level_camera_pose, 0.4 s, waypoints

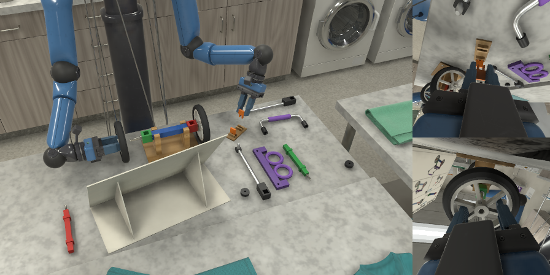R -299 975 1025, 94 0 33, -31 34 89, 61. L 145 974 1199, -29 88 -37, 79 0 -62, 23. Base. Camera 1062, 0 68 73, 100 0 0
R425744506594500533469534589061 L536744550471588463579500438023 B500500500

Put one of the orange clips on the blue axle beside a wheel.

R427745507594500533469534589045 L536743550471588463579500438010
